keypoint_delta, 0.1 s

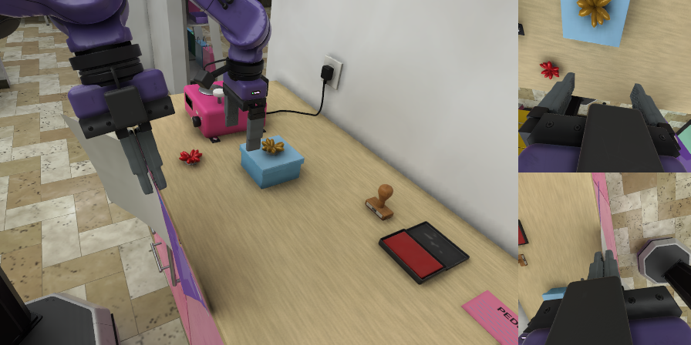R -114 261 319, 26 94 -21, -88 14 -46, 6. L -12 355 607, 0 100 0, 47 0 -88, 94. Camera 517, 4 60 80, 100 -7 0

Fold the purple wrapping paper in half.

R500500500496501497505499502 L500500500
